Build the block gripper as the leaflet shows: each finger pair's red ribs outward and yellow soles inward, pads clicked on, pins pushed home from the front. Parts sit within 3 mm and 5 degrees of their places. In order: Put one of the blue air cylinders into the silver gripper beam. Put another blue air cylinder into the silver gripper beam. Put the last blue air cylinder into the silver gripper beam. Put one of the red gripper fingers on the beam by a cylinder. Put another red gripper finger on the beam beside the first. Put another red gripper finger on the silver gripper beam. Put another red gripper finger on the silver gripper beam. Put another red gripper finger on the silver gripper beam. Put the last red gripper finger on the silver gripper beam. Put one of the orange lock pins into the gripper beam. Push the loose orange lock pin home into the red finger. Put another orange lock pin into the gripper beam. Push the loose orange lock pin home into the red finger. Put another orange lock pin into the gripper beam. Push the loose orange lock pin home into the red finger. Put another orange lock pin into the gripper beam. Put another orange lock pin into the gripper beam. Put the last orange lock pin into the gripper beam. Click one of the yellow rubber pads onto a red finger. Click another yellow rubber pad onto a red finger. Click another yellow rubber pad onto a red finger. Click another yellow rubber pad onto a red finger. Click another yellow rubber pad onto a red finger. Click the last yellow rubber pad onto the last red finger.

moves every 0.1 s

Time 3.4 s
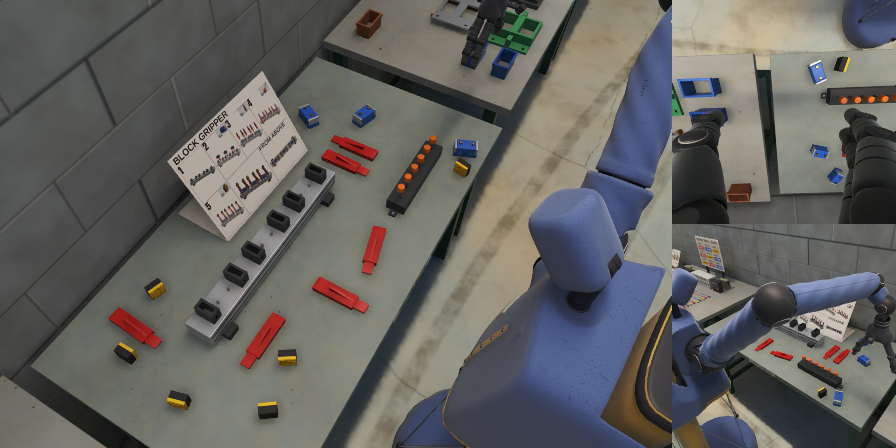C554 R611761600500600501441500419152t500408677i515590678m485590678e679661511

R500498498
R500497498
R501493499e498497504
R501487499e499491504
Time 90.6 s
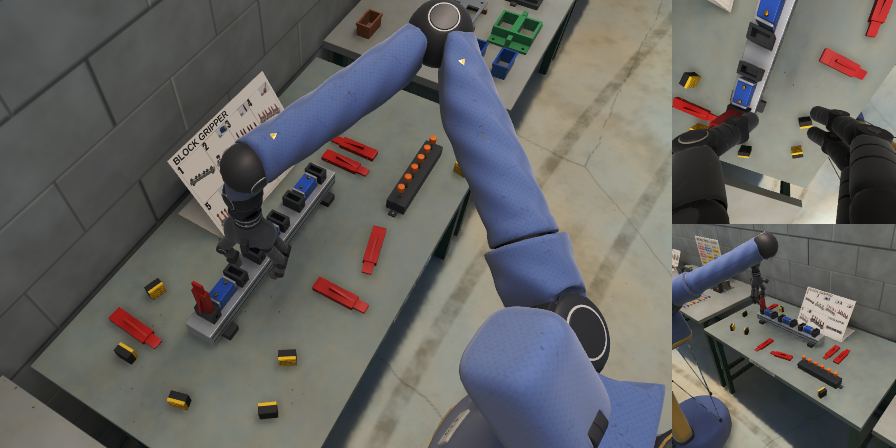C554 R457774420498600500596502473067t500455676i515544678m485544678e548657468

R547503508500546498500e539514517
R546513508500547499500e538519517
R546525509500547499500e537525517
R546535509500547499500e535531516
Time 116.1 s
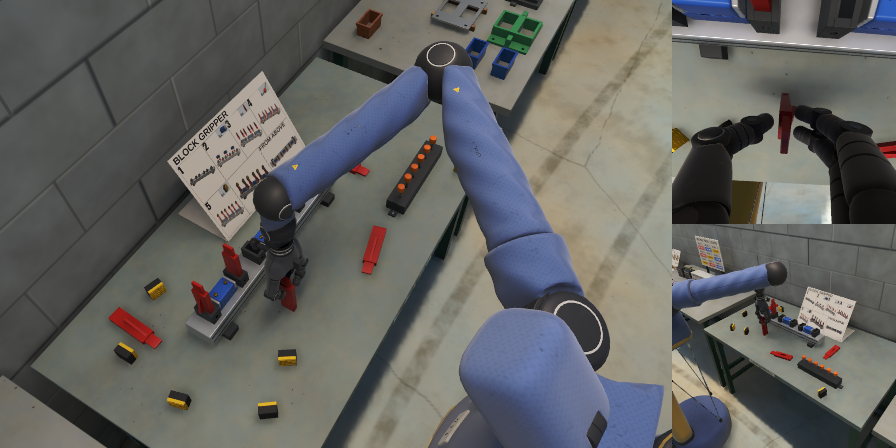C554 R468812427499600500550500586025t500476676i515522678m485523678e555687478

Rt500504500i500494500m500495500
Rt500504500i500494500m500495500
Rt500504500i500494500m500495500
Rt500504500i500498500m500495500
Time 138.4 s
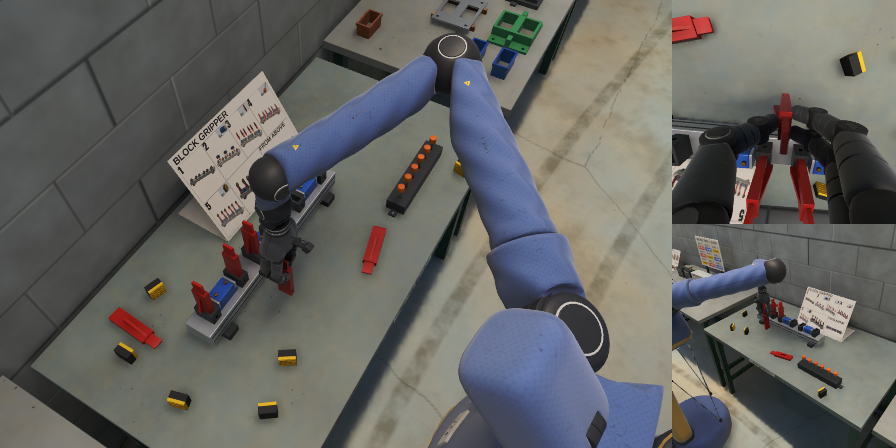C554 R467796434500600502452501412011t500483676i515517677m485517678e559682478

R493455546500501499500e520481500
R492455551e519483500
R491458552500501500500e514487499
R491466551500501500500e509490499
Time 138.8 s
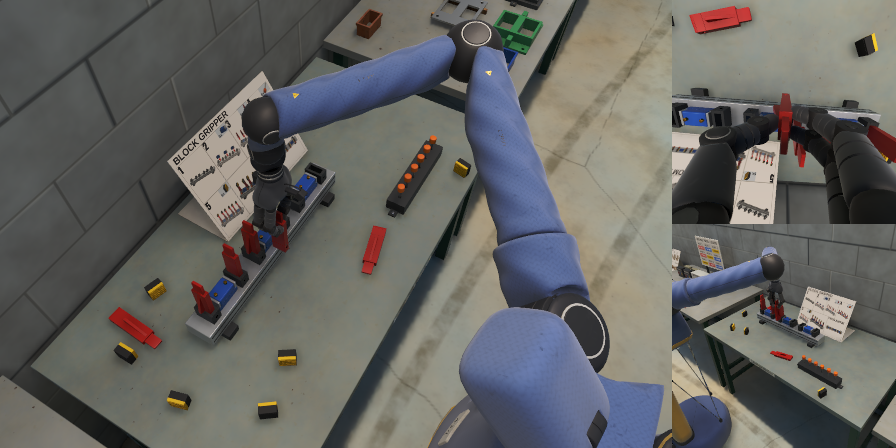C554 R464778457500600500451500413011t500483676i515517677m485517678e567675478

R492479551e502488497
R492495551501501500500e496481494
R493506544e492482493
R495511531e492495497
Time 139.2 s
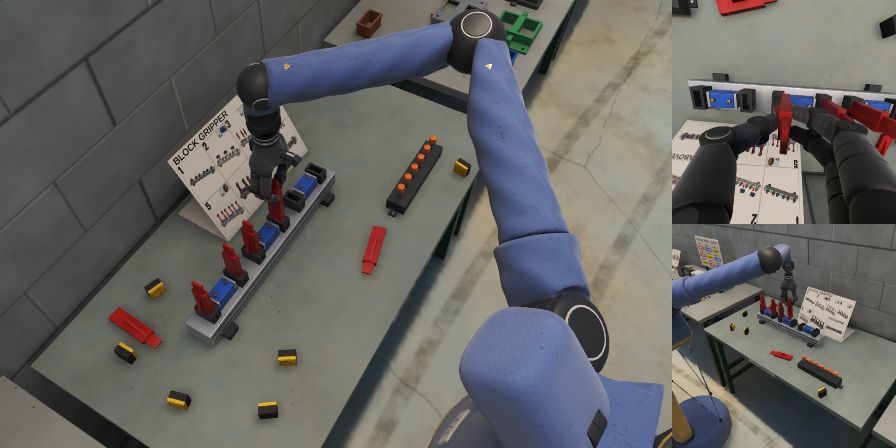C554 R461777479501600500450500414011t500483676i515517677m485516678e567667476

R498510517e495503500
Re497504501
R500499499
hold
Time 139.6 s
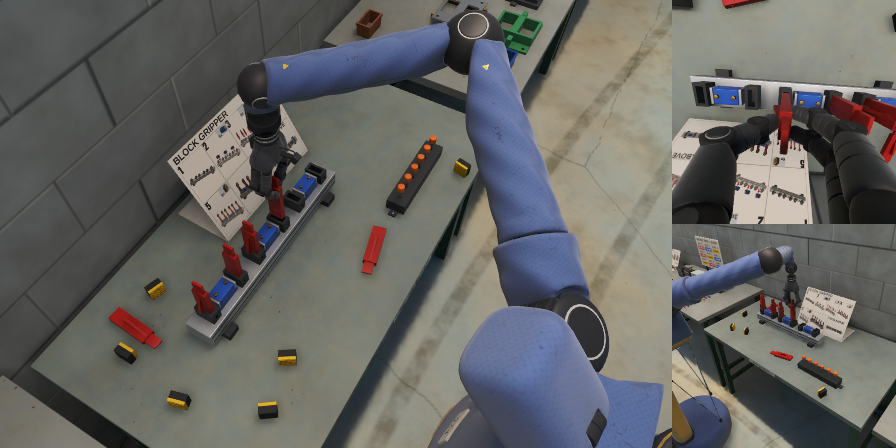C554 R461780482501600500450501414011t500483676i515517677m485516678e566668476

hold
hold
hold
hold
R500499499
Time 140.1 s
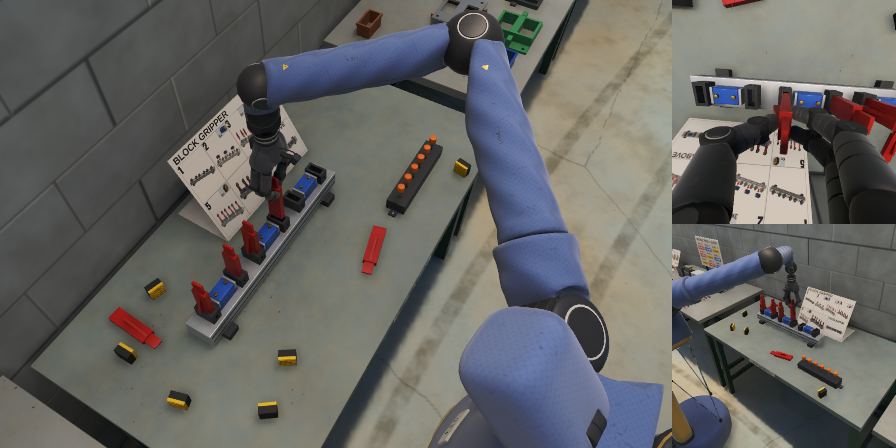C554 R461780482501600501450501414011t500483676i515517677m485516678e566668476

R500500499
R500502499500499499500
R500503498
R500504498
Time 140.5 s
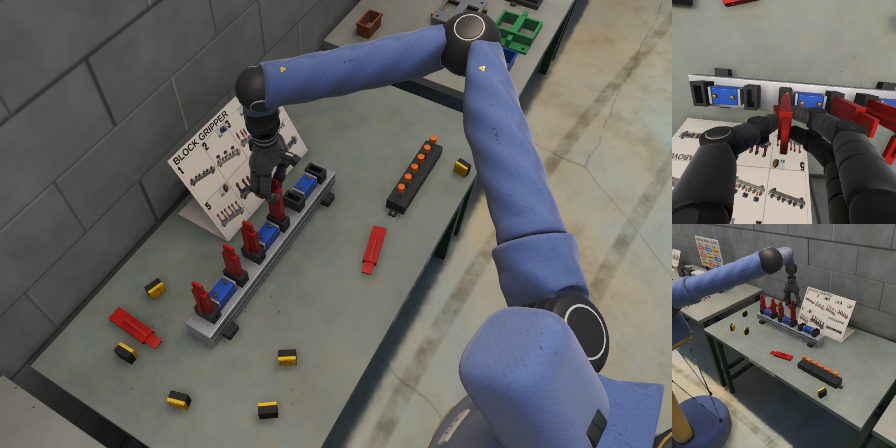C554 R460782482502600501451501413011t500483676i515517677m485516678e564669476

R501503499
R501503499
R500502498
R500500498
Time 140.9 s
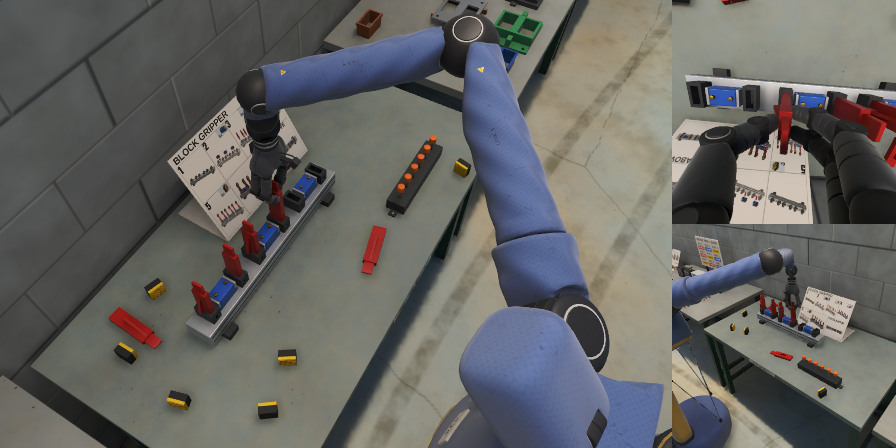C554 R460785482502600501451501413011t500483676i515517677m485516678e564670476

hold
hold
R500502498
R500507499
R501512499
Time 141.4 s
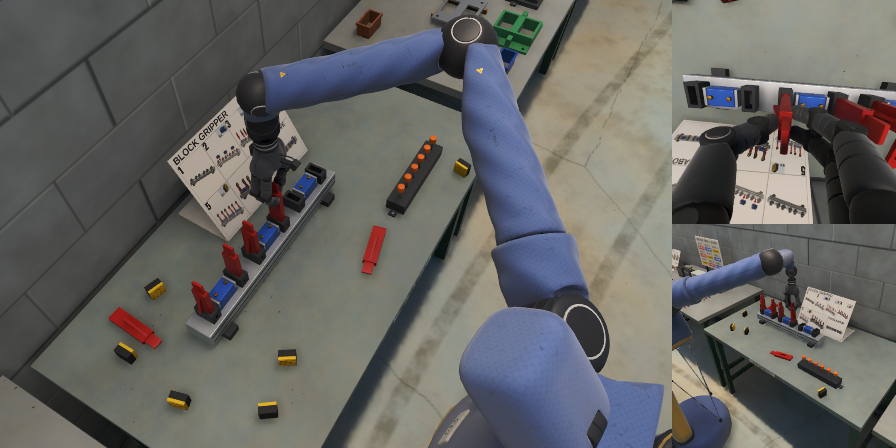C554 R460787482502600501451501413011t500483676i515517677m485516678e564671477

R501516498
R501514498e495507501
R500508498
R500502498
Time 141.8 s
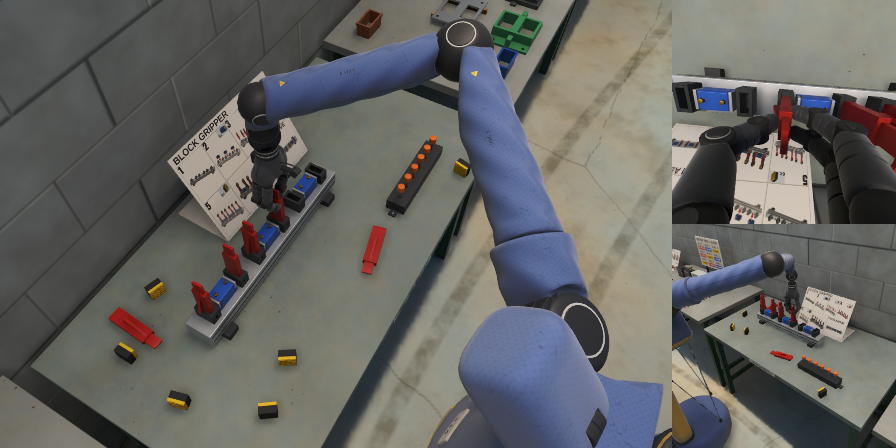C554 R460793482502600500450501413011t500483676i515517677m485516678e562673477

hold
hold
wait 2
Rt500513495i500489497m500489496
R501498498t500499500i500499500m500499500
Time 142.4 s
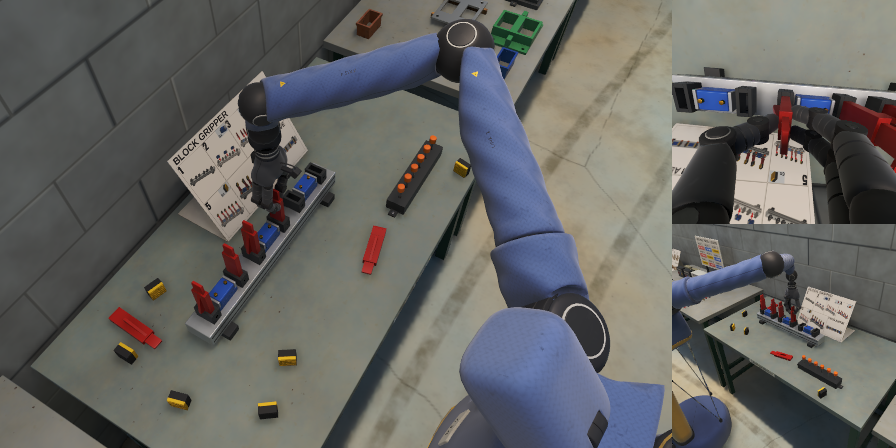C554 R460793482501600501451501413012t500483676i515517677m485517678e563673477

Rt500499500i500501500m500501500
Rt500498500i500503500m500503500
Rt500497500i500504500m500504500
Rt500493500i500508500m500508500
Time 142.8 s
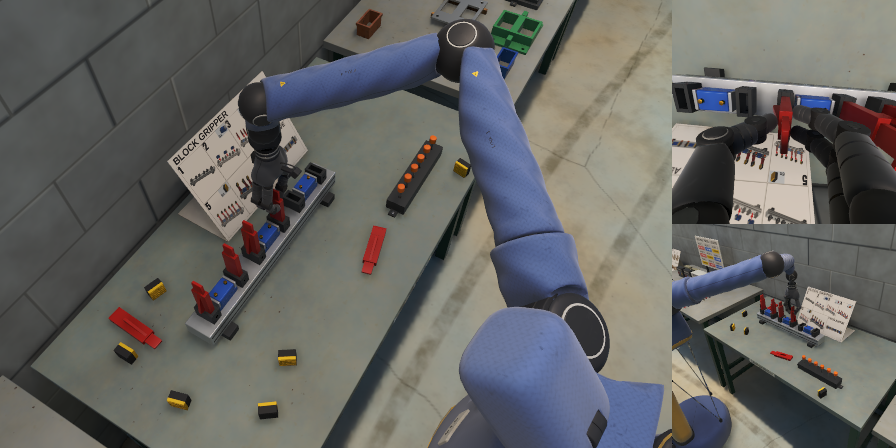C554 R460793482501600501451501413019t500479676i515521678m485520678e563673477

Rt500492500
hold
hold
hold
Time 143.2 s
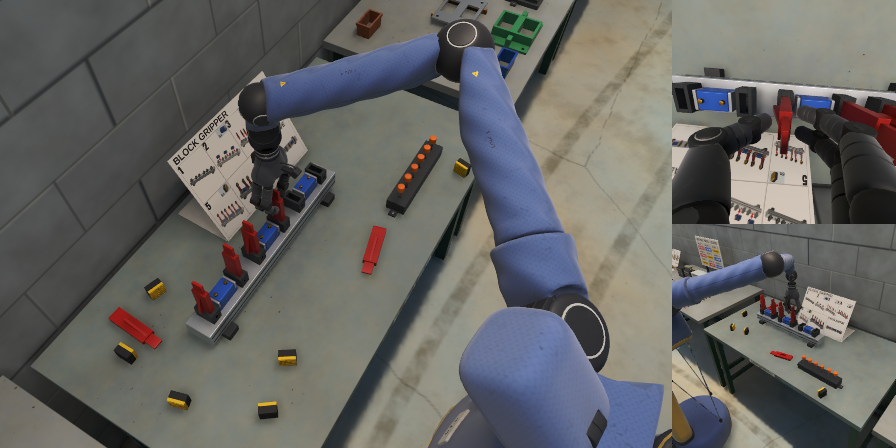C554 R460793482501600501451501413032t500472676i515527678m485526678e563673477

R500491499t500495500i500505500m500505500
R500481498t500487500i500513500m500513500
R501468498t500483500i500517500m500517500
R502460498500501500500e504485496
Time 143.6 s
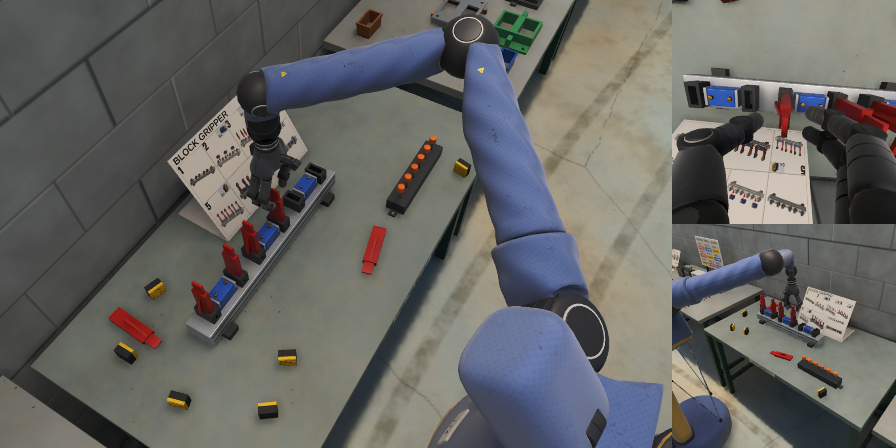C554 R461783482501600501450501413059t500458676i515540678m485539678e564671477

R509464496500505499500i500507500e508486497
R518474494500510499500e516493500
R534491491500520500500e532505506
R548507488500528500500
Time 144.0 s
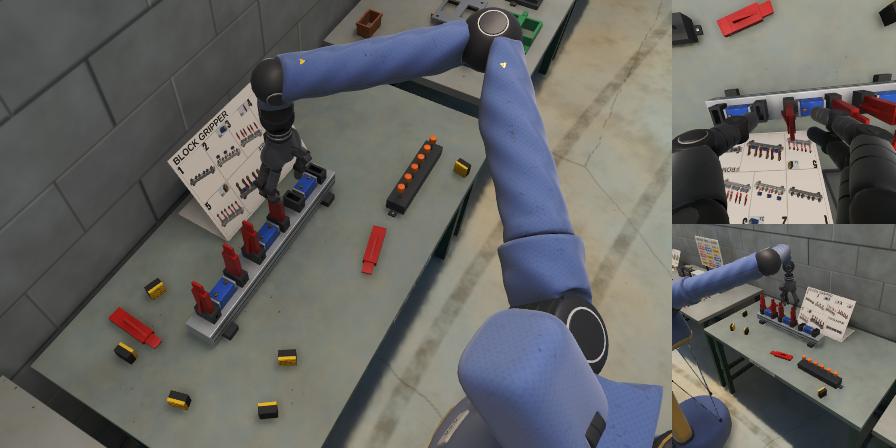C554 R472776479501600501432501427067t500454676i515544678m485544678e575667477

R555522486500531500500
R556533485500533500500e549531509
R555539485500533499500e549532507
R555539484499533499500e548533504
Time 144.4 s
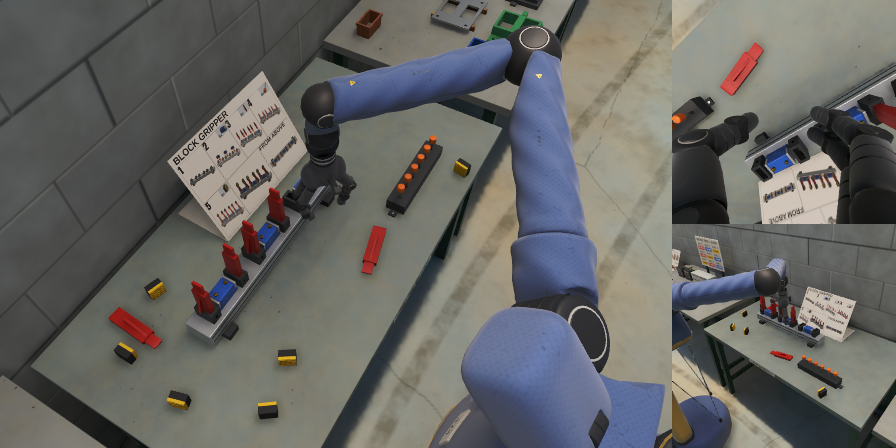C554 R496791473501600500405501469067t500454676i515544678m485544678e597679480

R556540484499533500500e552535501
R555539485500532500500e554536499
R552539486500530500500e549535496
R545540488500527500500e543530494
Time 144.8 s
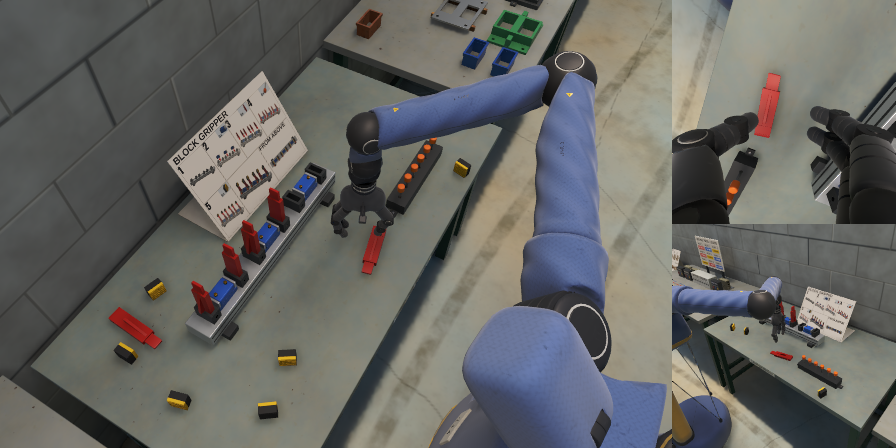C554 R520810466500600500401500517067t500454676i515544678m485544678e620694480

R529539491500518500500
R513536495500508500500
R504528497
R501517498500501500500e502511501
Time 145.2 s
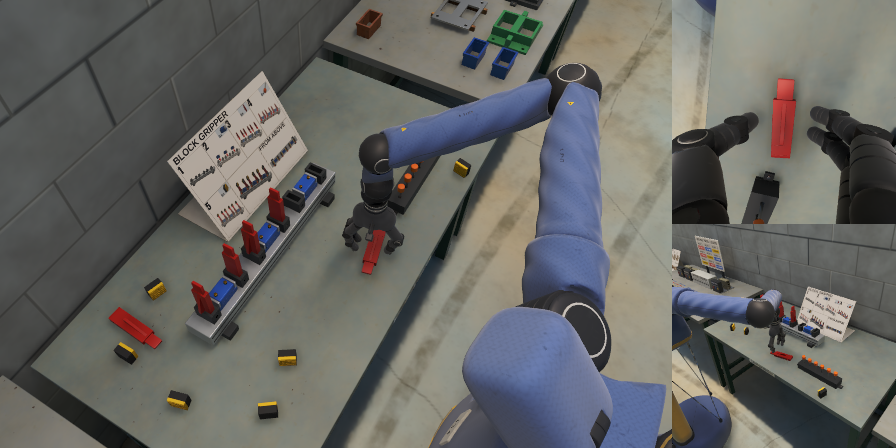C554 R525824465500600500404500529067t500454676i515544678m485544678e625701479

R501506499
hold
hold
R500498499
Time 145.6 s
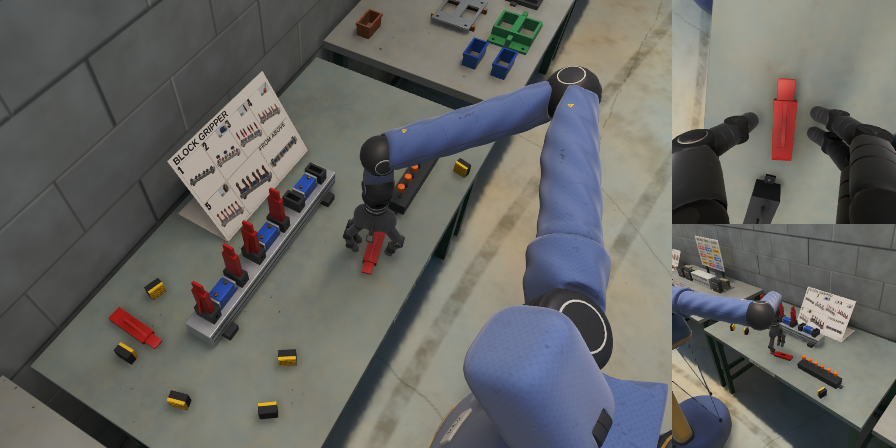C554 R525825465500600500404500529067t500454676i515544678m485544678e625703479

hold
hold
hold
R501505499t500504500i500496500m500496500
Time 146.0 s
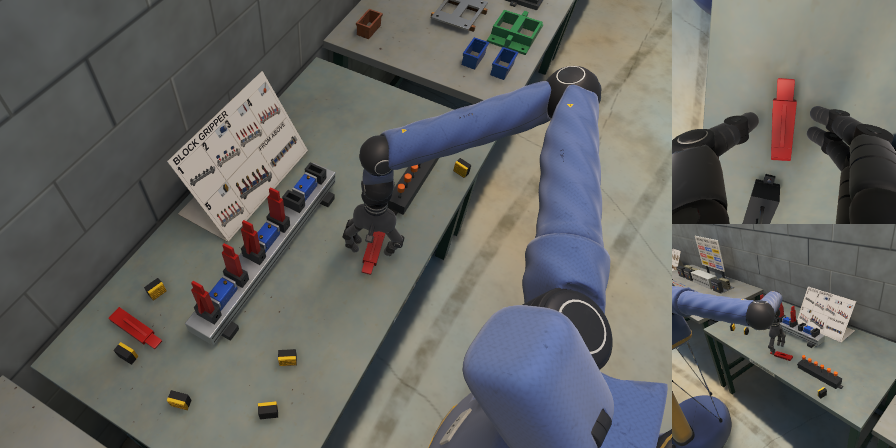C554 R525826465500600500404500529067t500454676i515544678m485544678e625703479

R501512499t500505500i500495500m500495500
R500519499m500495500
R500522499t500505500i500495500m500495500
R500517499t500505500i500495500m500495500e498511501
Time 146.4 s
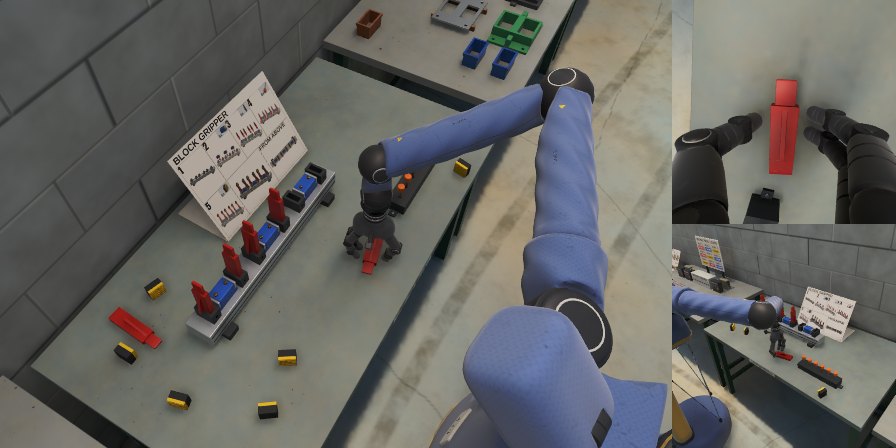C554 R525835465501600500404501529055t500460676i515538678m485538678e622705480

R500510499i500495500m500495500
R501504499t500504500i500495500m500495500
Rt500504500i500495500m500495500
R501499498t500504500i500495500m500495500
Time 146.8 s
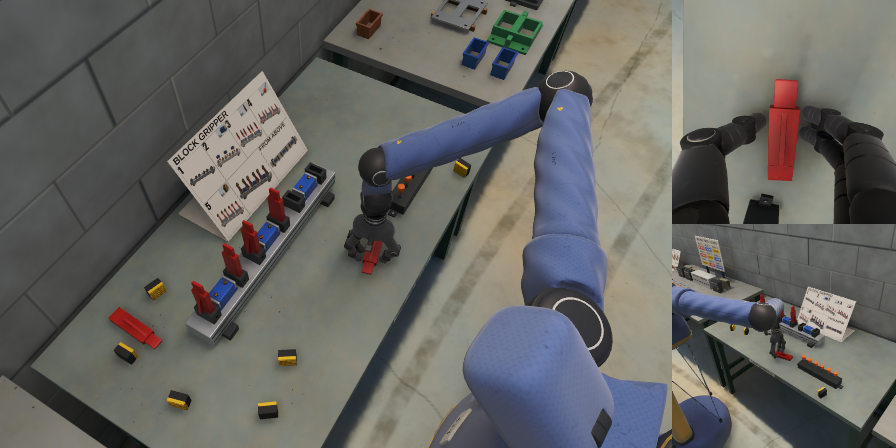C554 R525837465500600500404500529044t500465676i515532678m485532678e622707480

Rt500504500i500495500m500495500
Rt500504500i500495500m500495500
Rt500504500i500495500m500495500
Rt500501500i500501500m500499500
Rt500509497i500493498m500493498
R500497499t500520493i500484495m500485495
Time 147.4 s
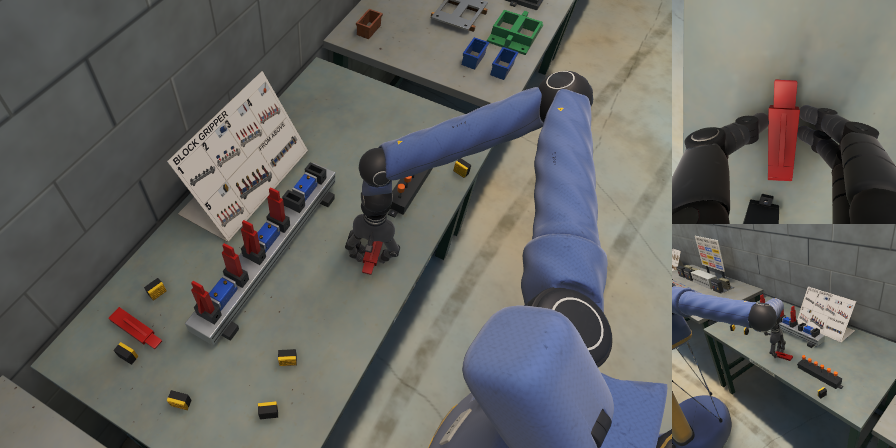C554 R525837465500600500404500529037t500469676i515529678m485529678e623707480

R500489498t500528489i500477492m500478492
R498477497498500501500
R491463494493501504500t500527489m500478492
R483452489488502507500i500478493
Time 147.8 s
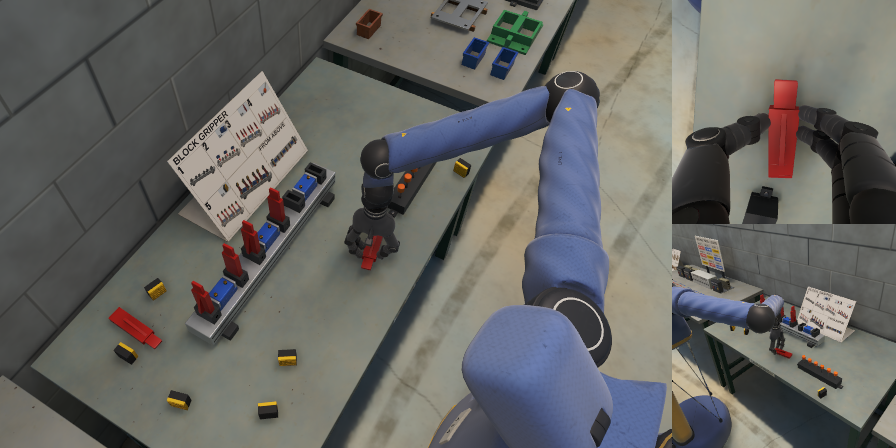C554 R524828464497600495405499530034t500471676i515527677m485527678e627706479

R477450485483503509500
R473456482479503511500
R470471482477503511500
R470486482477503511500
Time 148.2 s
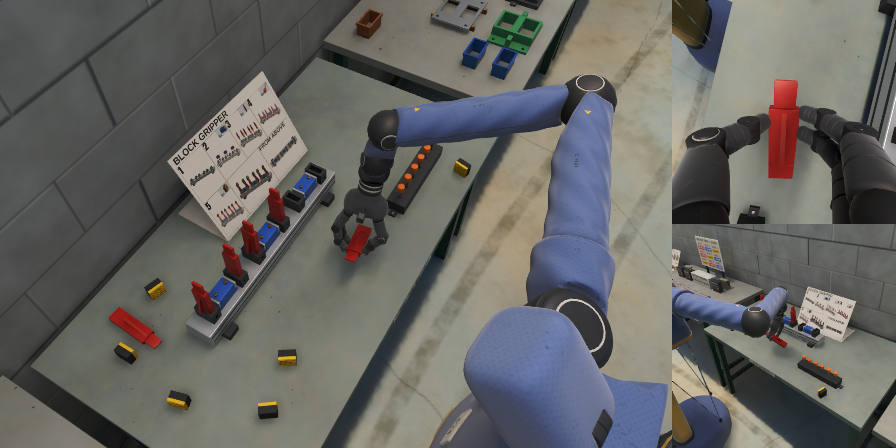C554 R512811456481593467407493535034t500471675i515527677m485527678e633706477

R470495481476504512500e500503499
R470498481476504512500
R470500481476503512500
R471501481476503511500
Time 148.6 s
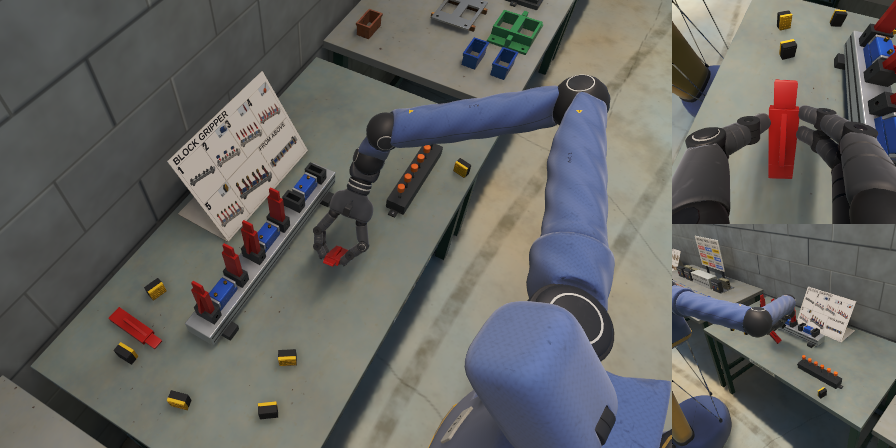C554 R498810448466571439410492542034t500471675i515527678m485527678e630708478

R471500482476503511500
R471501482477503511500e482513504
R474501483479503510500e481514505
R478500484481502509500e480515504
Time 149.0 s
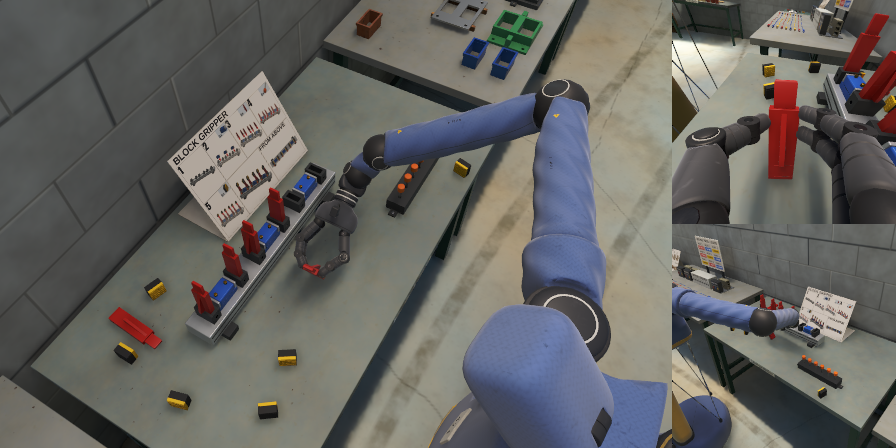C554 R485810440455541421412494547034t500471675i515527678m485527678e622714480

R480500485483502508500
R482501486484502507500
R484502486485502506500
R484502487486501506500
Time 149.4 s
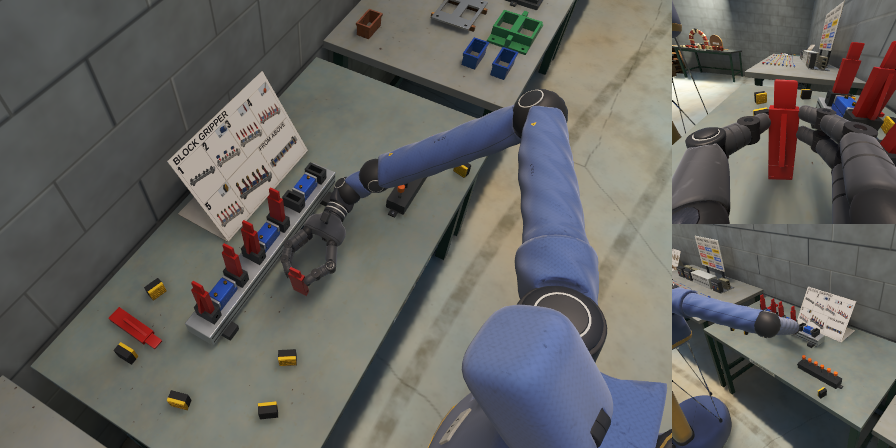C554 R476810434451517414413497549034t500471675i515527678m485527678e614722481

R485504488487501506500
R487508490489501505500
R493507493493501503500
R498502495
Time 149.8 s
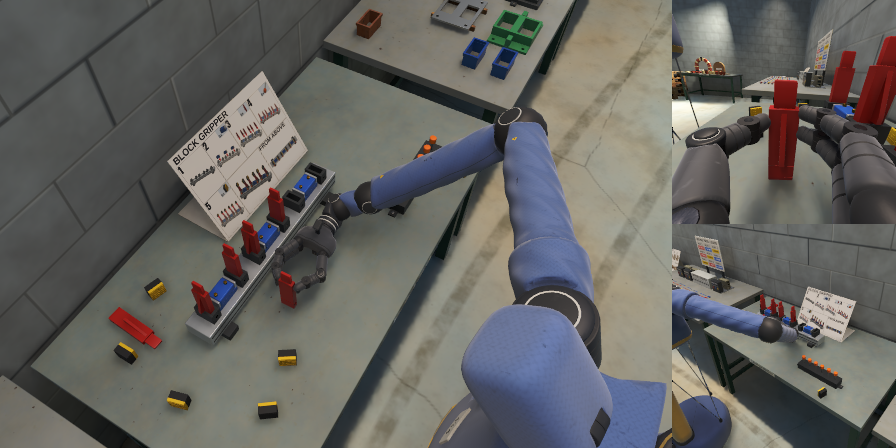C554 R470813431451501413413499549034t500471675i515527678m485527678e607734481

hold
hold
hold
hold
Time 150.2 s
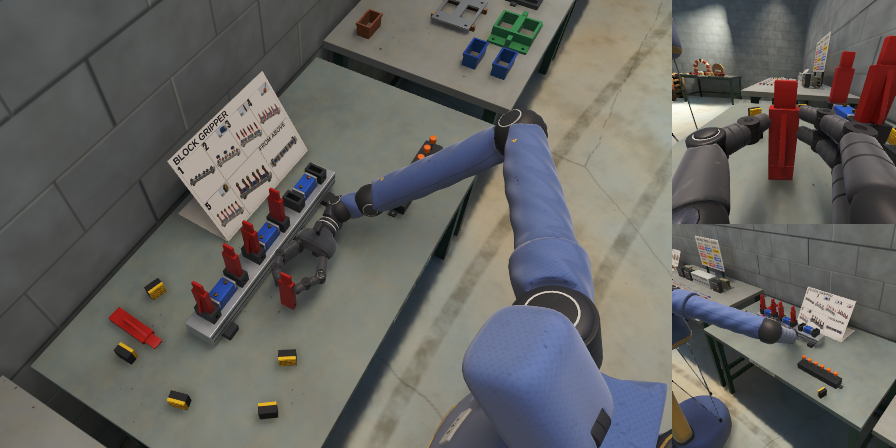C554 R470813430450500413413499550034t500471675i515527678m485527677e607735480

hold
R500498499
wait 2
R500500499
R500502499
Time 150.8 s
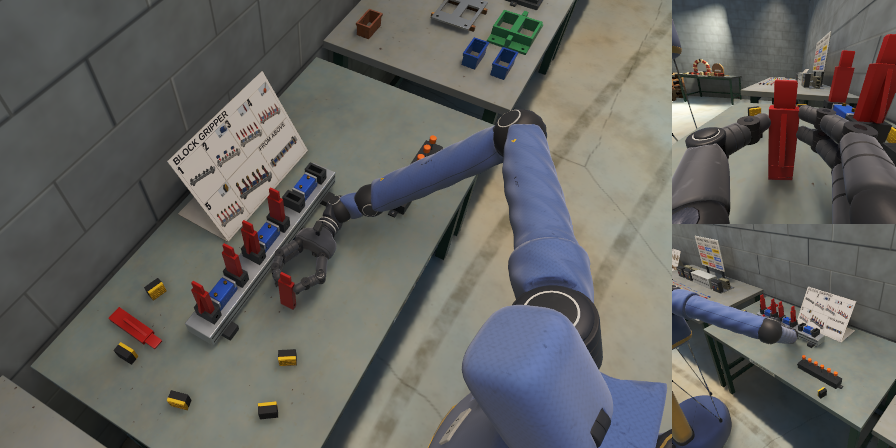C554 R470814431450500413413499550034t500471675i515527678m485527677e607735480

R500504498500500499500
R500505498
R500504499
R500503499
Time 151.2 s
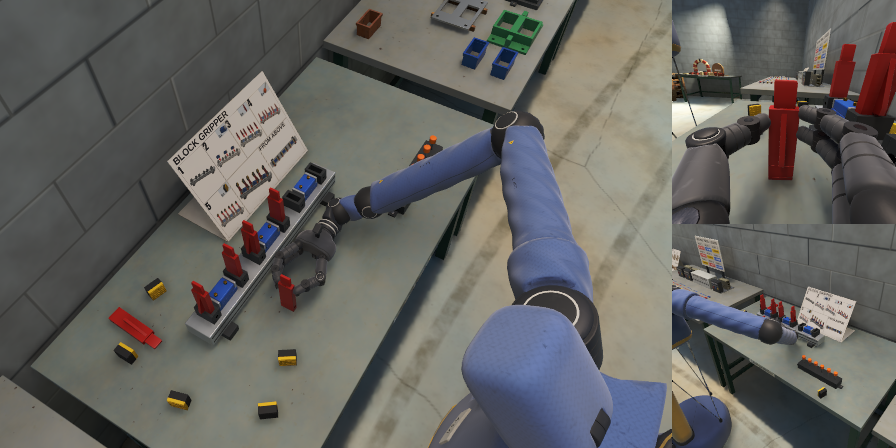C554 R470816431450500413413500550034t500471675i515527678m485527677e606736480

hold
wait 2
Rt500514496i500488497m500488497
R500498499t500499500i500499500m500499500
R500497498503500498500t500499500i500501500m500501500e497491502
